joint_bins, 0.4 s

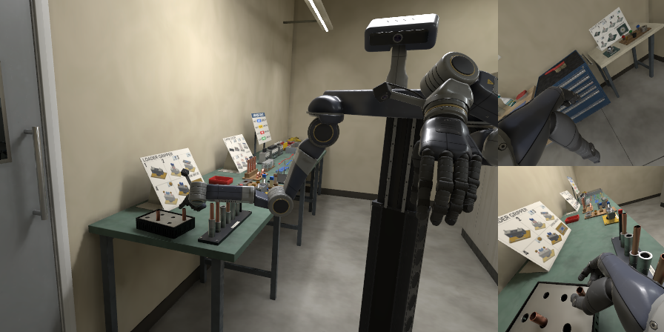R joints 55 31 -17 62 -51 -80 148, 322 -718 113, 21 -76 -61, -96 -26 0, 16, tips 15 25 124, 15 68 125, 6 43 74, -10 41 66, -21 39 59. L joints 57 96 -62 105 63 -98 69, 516 268 416, 13 -4 -99, -89 -45 -9, 96, tips 15 12 123, 21 -106 124, 4 -106 125, -13 -107 122, -28 -104 102. Torso joints 666. Base. Camera 1027 432 561, -67 -72 -20, -73 68 3

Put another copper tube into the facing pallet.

129 127 125 116 127 135 140 35 128 129 128 128 128 128 128 128 128 128 127 128 128 128 128 128 128 128 128 128 128 128 255 128 128 128 128 128 128 128 128 128 128 128 128 128 128 128 128 128 128 128
